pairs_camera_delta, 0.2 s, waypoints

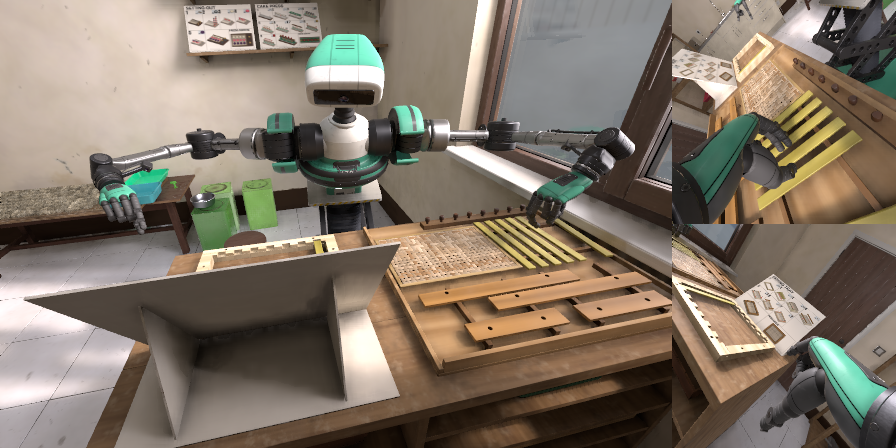R -495 10 765, 37 92 11, 57 -13 -81, 72, tips 15 -12 123, 15 105 124, 6 44 74, -10 40 66, -21 39 60. L 541 -8 788, 7 87 49, 99 -11 5, 25, tips 15 -27 124, 24 -66 126, 7 -67 126, -10 -40 66, -21 -39 60. Base. Camera 476, -4 -87 -49

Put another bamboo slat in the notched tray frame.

R: grip=-1 thumb thumb_x=+0 thumb_y=+0 thumb_z=+0 index index_x=+0 index_y=+0 index_z=+0 middle middle_x=+0 middle_y=+0 middle_z=+0 ring ring_x=+0 ring_y=+0 ring_z=+0 little little_x=+1 little_y=+0 little_z=+0 | L: position x=+54 y=-6 z=+6 rotation rx=+0.2 ry=+0.2 rz=+0.6 thumb thumb_x=+0 thumb_y=+0 thumb_z=+0 index index_x=+0 index_y=+0 index_z=+0 middle middle_x=+0 middle_y=+0 middle_z=+0 little little_x=+1 little_y=+0 little_z=-1 | base forward=+0 left=+0 turn_left=+0.0
